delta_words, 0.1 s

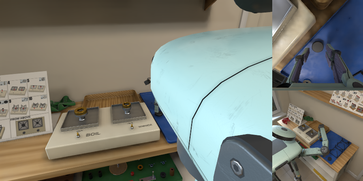R 107 385 685, 0 100 0, 55 0 84, 51. Base. Camera 443, -1 39 92, 100 4 0

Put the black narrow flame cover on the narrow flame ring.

R down 3 tipaway 0 B500500500
